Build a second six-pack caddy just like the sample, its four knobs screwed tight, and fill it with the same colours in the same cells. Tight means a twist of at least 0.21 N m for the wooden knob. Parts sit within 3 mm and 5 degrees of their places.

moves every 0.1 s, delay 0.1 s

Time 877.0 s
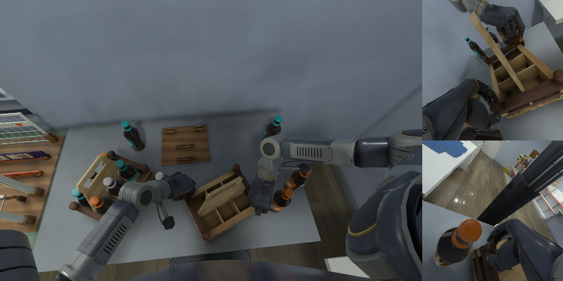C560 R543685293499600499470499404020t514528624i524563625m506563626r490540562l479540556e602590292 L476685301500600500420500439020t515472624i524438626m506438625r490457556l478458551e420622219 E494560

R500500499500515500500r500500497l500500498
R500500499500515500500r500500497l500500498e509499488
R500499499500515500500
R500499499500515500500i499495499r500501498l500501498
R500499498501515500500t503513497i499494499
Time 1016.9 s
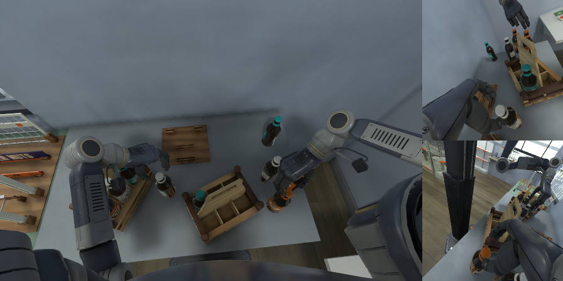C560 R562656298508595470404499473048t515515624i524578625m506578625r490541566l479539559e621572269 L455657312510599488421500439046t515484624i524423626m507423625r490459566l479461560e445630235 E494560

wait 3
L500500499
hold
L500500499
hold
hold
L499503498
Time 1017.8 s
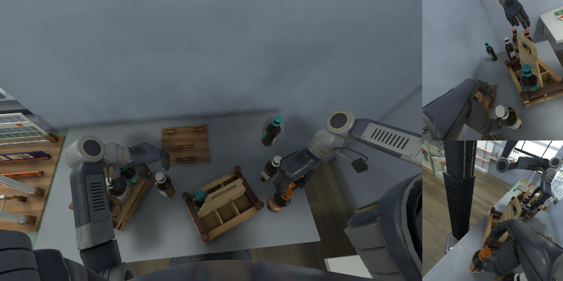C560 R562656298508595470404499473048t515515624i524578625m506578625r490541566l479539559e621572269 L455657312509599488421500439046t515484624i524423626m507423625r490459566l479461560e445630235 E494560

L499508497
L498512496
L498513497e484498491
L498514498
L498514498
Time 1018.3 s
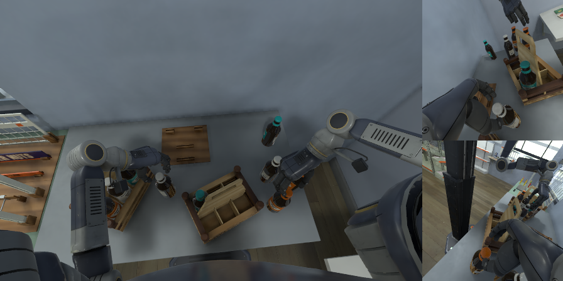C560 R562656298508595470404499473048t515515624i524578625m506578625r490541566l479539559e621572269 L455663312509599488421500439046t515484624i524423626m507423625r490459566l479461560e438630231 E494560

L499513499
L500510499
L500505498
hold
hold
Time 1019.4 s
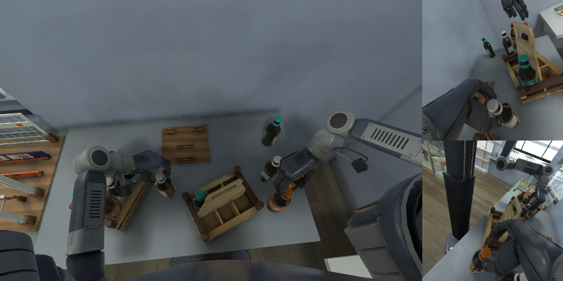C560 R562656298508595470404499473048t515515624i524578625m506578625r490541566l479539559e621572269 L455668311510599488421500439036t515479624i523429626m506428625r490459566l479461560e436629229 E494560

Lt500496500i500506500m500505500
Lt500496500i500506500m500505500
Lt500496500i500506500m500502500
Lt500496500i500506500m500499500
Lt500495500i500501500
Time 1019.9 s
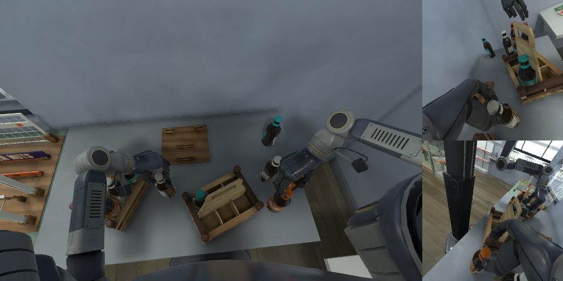C560 R562656298508595470404499473048t515515624i524578625m506578625r490541566l479539559e621572269 L455668311510599488421500439024t515474624i524437626m506434625r490459566l479461560e436629229 E494560

Lt500495499i499504499m500504499
Lt501486495i498509496m500509497r500500497l501500498
Lt502478492i498515494m500513495
Lt502479493i498513495m500510496r500500497l501500497
Lt501484495i499510497m499506498r500500497l501500497
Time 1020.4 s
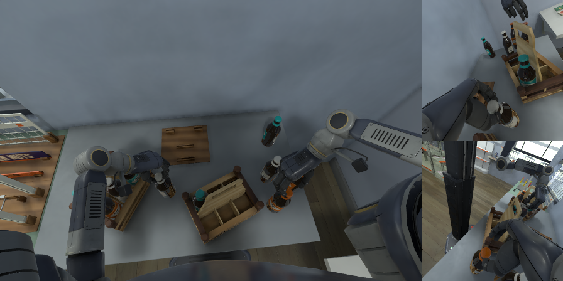C560 R562656298508595470404499473048t515515624i524578625m506578625r490541566l479539559e621572269 L455668311510599488421500439019t515471624i524439625m507436625r490460563l479461558e436629229 E494560

L499495499r500500497
L499488499r500500497l500500498
L500482500t503483495m500508497r500500497l500500498
L502480500t503480494i497512496m500509497l500500498
L505479501t504478493i497513495m500510496r500499497l500499498
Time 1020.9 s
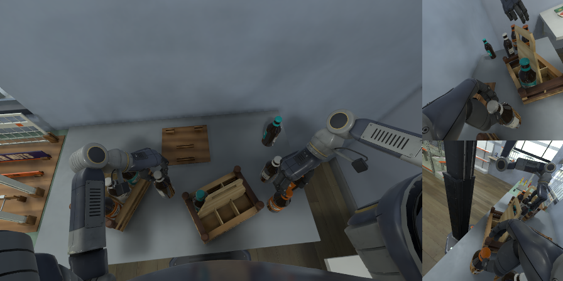C560 R562656298508595470404499473048t515515624i524578625m506578625r490541566l479539559e621572269 L455662312510599488421500439019t515471624i524438626m506436625r490460559l479461554e439630231 E494560

L507479503t504477492i497514495m500510496l500499498
L510479504500501500500
L513480505500502500500r499499499l500499499
L516481506500502500500e535497523
L518482506e530496521
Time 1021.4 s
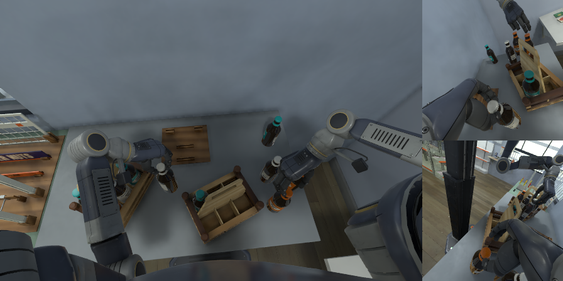C560 R562656298508595470404499473048t515515624i524578625m506578625r490541566l479539559e621572269 L461652315509599488420500440019t515471624i524438626m506436625r490458557l478459552e455630241 E494560

L521483506500501500500t503477492r500499499l500499499
L523485506
L524487507
L526490507
L527492507
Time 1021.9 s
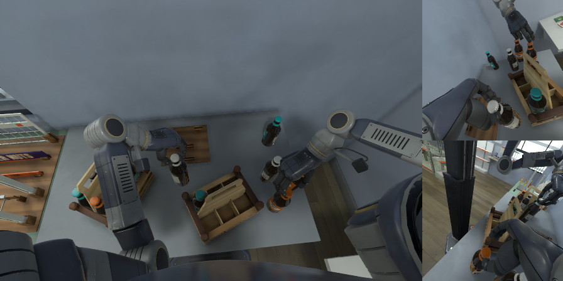C560 R562656298508595470404499473048t515515624i524578625m506578625r490541566l479539559e621572269 L474645319509599487419500441019t515471624i524438626m506436625r490458556l478458551e464628247 E494560

L526493507
L525493505e515495506
L524493504
L522493500
L520495494
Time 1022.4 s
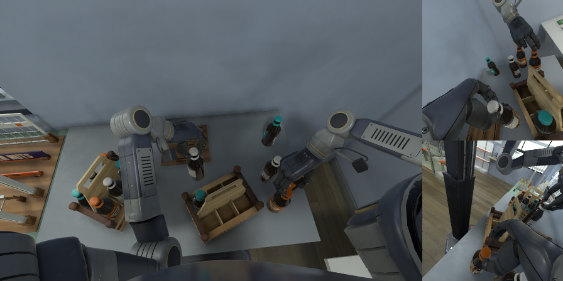C560 R562656298508595470404499473048t515515624i524578625m506578625r490541566l479539559e620572269 L488642322509599487419500441019t515471624i524438626m506436625r490458556l478458551e470626248 E494560

L516497490
L514497487
L513497485
L511497484
L511498484
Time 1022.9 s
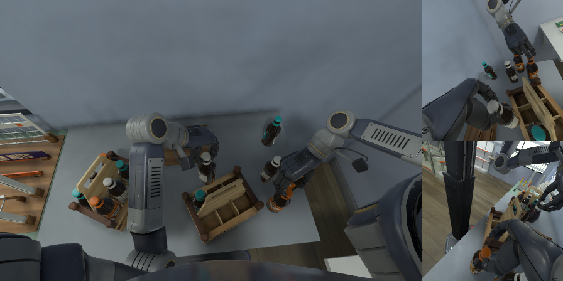C560 R562656298508595470404499473048t515515624i524578625m506578625r490541566l479539559e620572269 L496642317509599488419500441019t515471624i524438626m506436625r490458556l478458551e467627244 E494560

L512498485
L509498488
hold
hold
hold
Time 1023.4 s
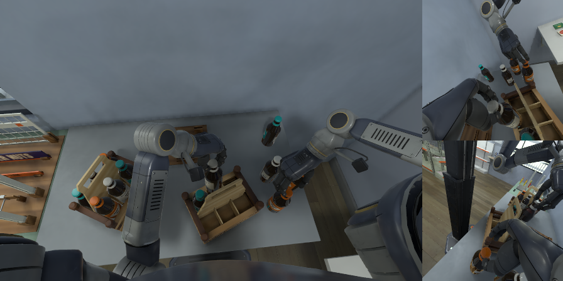C560 R562656298508595470404499473048t515515624i524578625m506578625r490541566l479539559e620572269 L501641312509599488419500441019t515471624i524438626m506436625r490458556l478458551e461629240 E494560

L499499498
hold
L500499495
L502499492
L503500491501500500500
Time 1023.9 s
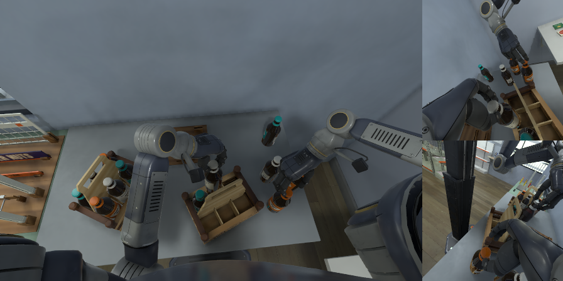C560 R562656298508595470404499473048t515515624i524578625m506578625r490541566l479539559e620572269 L501642310509599488419500441019t515471624i524438626m506436625r490458556l478458551e460629239 E494560

L503501490502500500500
L503502488502500499500
L504502488502500499500
L504503490
L503504491
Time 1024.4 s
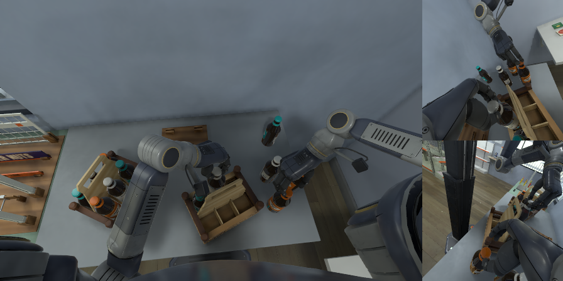C560 R562656298508595470404499473048t515515624i524578625m506578625r490541566l479539559e621572269 L504643306510599491419502441019t515471624i524438625m506436625r490458556l478458551e448630237 E494560

L502505493
L501504495
L500502497
hold
Lt504477492r500499500
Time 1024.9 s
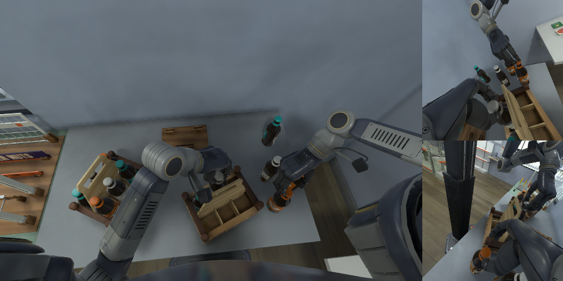C560 R562656298508595470404499473048t515515624i524578625m506578625r490541566l479539559e620572269 L505646303510599491419502441019t515471624i524438625m506436625r490458556l478458551e441630236 E494560

hold
hold
hold
hold
L498498498
hold
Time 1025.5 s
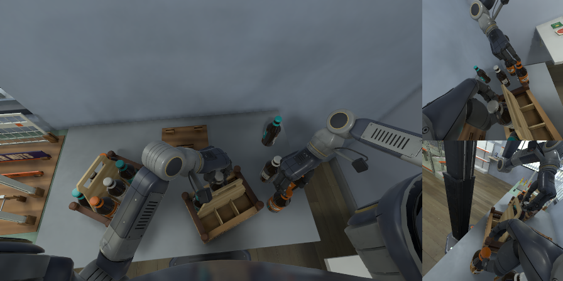C560 R562656298508595470404499473048t515515624i524578625m506578625r490541566l479539559e620572269 L505646303510599491419502441019t515471624i524438626m506437625r490457556l478458551e440630236 E494560

hold
hold
L499499499
L500500500
L501501500501500500500
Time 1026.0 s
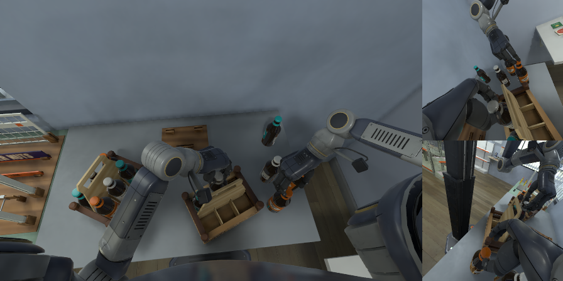C560 R562656298508595470404499473048t515515624i524578625m506578625r490541566l479539559e620572269 L505646303510599491419502441019t515471624i524438626m506437625r490457556l478458551e441630236 E494560

L500502499
L498504499
L498504499
L499504499
L499504498
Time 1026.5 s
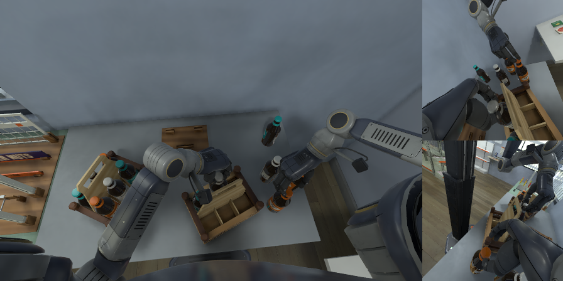C560 R562656298508595470404499473048t515515624i524578625m506578625r490541566l479539559e620572269 L505649304509599491419503441019t515471624i524438626m506437625r490457556l478458551e438630236 E494560

L499504498
L499504498
L499503498
L499503498
L499504499e502499498
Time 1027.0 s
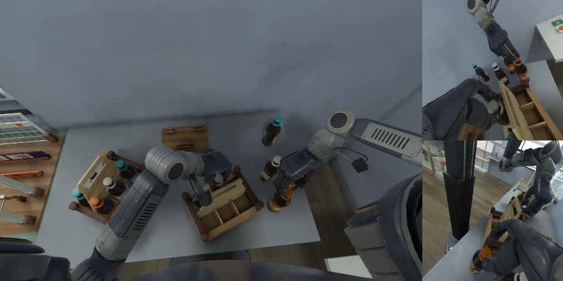C560 R562656298508595470404499473048t515515624i524578625m506578625r490541566l479539559e620572269 L505652304509599491419503441018t515471624i524438626m506437625r490457556l478458551e435630236 E494560

L499504499e503500497
L499503499e501500498
L499503498
L499504499
L499504499
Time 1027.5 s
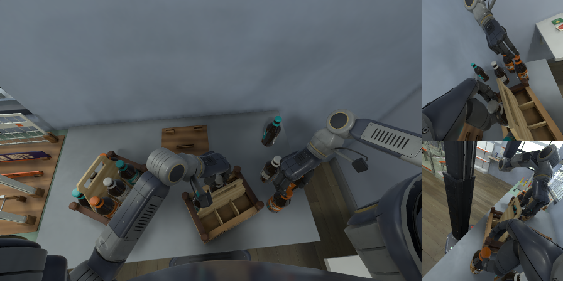C560 R562656298508595470404499473048t515515624i524578625m506578625r490541566l479539559e620572269 L505655304509599491419503441019t515471624i524438626m506437625r490457556l478458551e434630235 E494560

L499504499
L499504499
L499504499
L499504498
L499504498
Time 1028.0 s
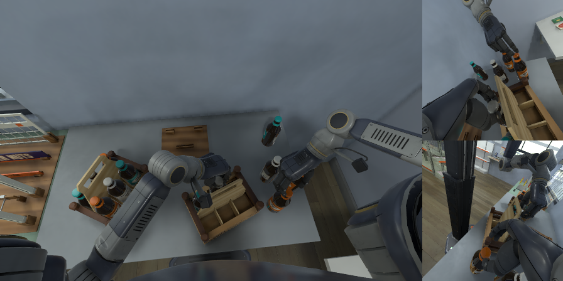C560 R562656298508595470404499473048t515515624i524578625m506578625r490541566l479539559e620572269 L505658304510599491419503441018t515471624i524438626m506437625r490457556l478458551e433629235 E494560

L499504499
L499504499
L500504499
L500504499
L499504499
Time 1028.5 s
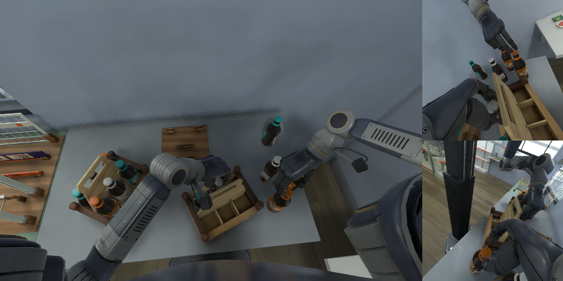C560 R562656298508595470404499473048t515515624i524578625m506578625r490541566l479539559e621572269 L505662304509599491419503441018t515471624i524438626m506437625r490457556l478458551e432629235 E494560

L499504499
L498504499
L498504498
L499504498
L499503498
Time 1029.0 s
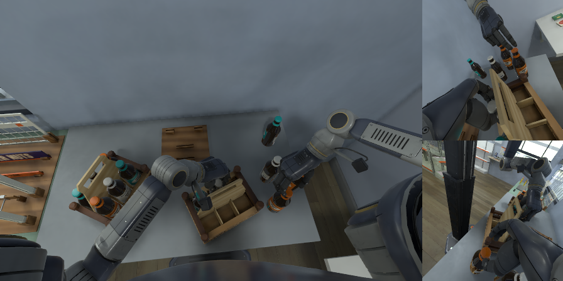C560 R562656298508595470404499473048t515515624i524578625m506578625r490541566l479539559e620572269 L505665304509599491419503441018t515471624i524438626m506437625r490457556l478458551e431629235 E494560

L499498499
hold
L499498499
hold
hold
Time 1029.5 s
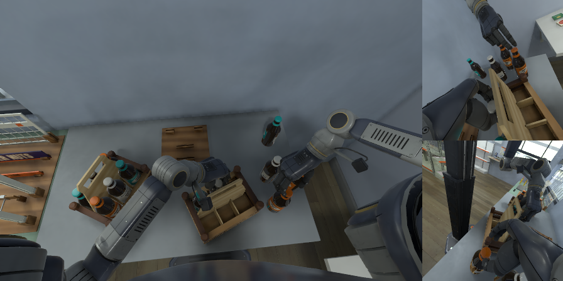C560 R562656298508595470404499473048t515515624i524578625m506578625r490541566l479539559e620572269 L505665304509599491419503441018t516471624i524438626m506437625r490457556l478458551e431629235 E494560

hold
L499500499t502483495i498511496m500508497
Lt501494499i499504499m500503499
Lt500501500i500499500m500499500
Lt500502500i500498500m500498500
Lt500503500i500497500m500496500
Lt500504500i500496500m500496500
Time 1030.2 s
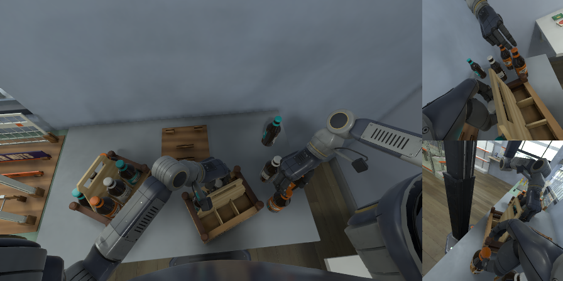C560 R562656298508595470404499473048t515515624i524578625m506578625r490541566l479539559e620572269 L505665304510599491419503441022t516473624i524436626m506435625r490457556l478458551e431629235 E494560

Lt500509500i500487499m500491500r500502503l500501504
L499499498t500507500i500490500r500501503l500501503
Lr500502506l501502506
Li500499500m500498500l500501503
Ll500500503
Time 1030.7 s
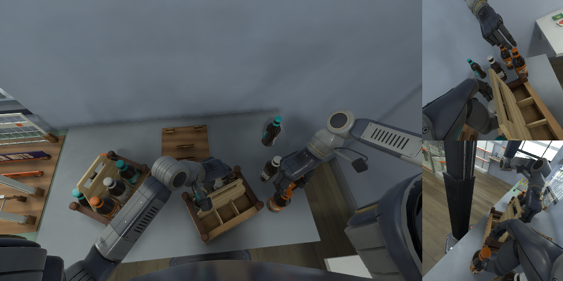C560 R562656298508595470404499473048t515515624i524578625m506578625r490541566l479539559e620572269 L505665304510599491419503441041t515481624i524425626m506426625r490458560l478460554e431629235 E494560

Lr500500502l500500502
L499500499r500500502
Lr500500502
Lr500500502l501500501
L499498499
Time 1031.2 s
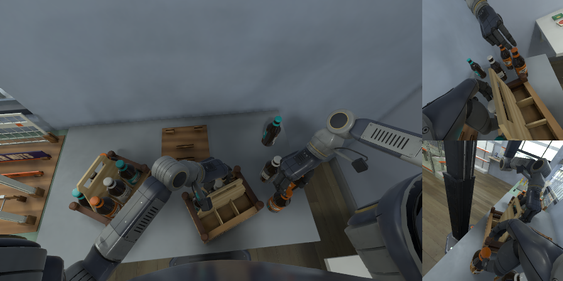C560 R562656298508595470404499473048t515515624i524578625m506578625r490541566l479539559e620572269 L505665304510599491419503441042t515482624i524425625m506425625r490459565l478460558e431629235 E494560

L499490500
L499481501l500500501
L498478501
L497478500
L494477500
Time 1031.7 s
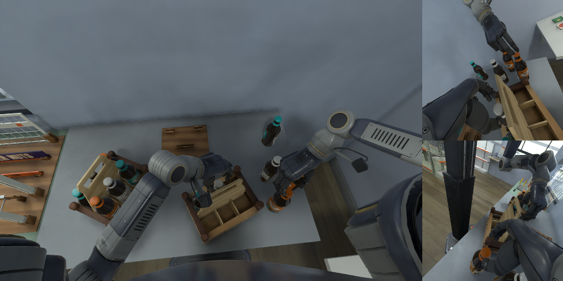C560 R562656298508595470404499473048t515515624i524578625m506578625r490541566l479539559e620572269 L505657305510599491419503441042t515482624i524425625m506425625r490459566l479460560e434629235 E494560

L492475500
L490474499
L489474499
L485476497500501501500
L480479495500500501500
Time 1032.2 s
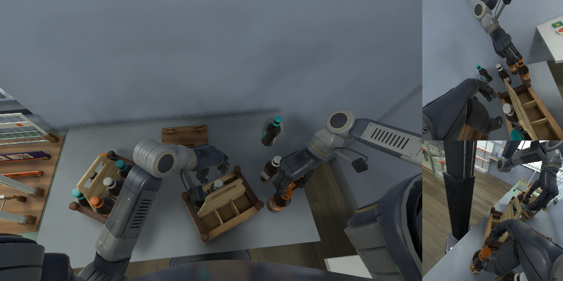C560 R562656298508595470404499473048t515515624i524578625m506578625r490541566l479539559e620572269 L499642305509599492419503442042t515482624i524425625m506425625r490459566l479460560e442630236 E494560

L474484491501500502500
L470488489501500502500
L468491488501499502500
L468493488502499502500e470495490
L469493487502500502500e469493489
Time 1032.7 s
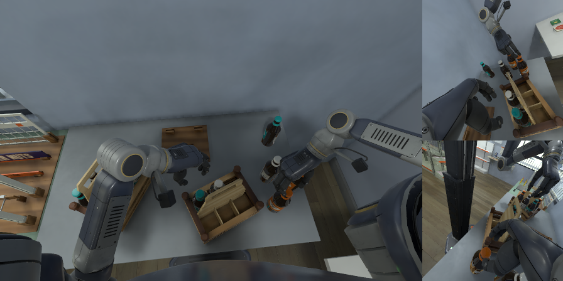C560 R562656298508595470404499473048t515515624i524578625m506578625r490541566l479539559e621572269 L485636300506600494420501441042t515482624i524425625m506425625r490459566l479460560e435629233 E494560

L470493487501500502500e473492487
L471494488501499502500
L473495489501499502500
L473495490501500502500
L474495490502500502500
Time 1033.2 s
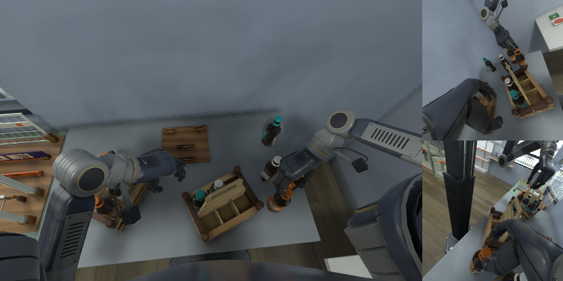C560 R562656298508595470404499473048t515515624i524578625m506578625r490541566l479539559e621572269 L469633295503600497420500440042t515482624i524425625m506425625r490459566l479460560e420625226 E494560

L476495491
L478495491501499501500
L479496492501499501500
L481497493501500501500
L488498495500500501500
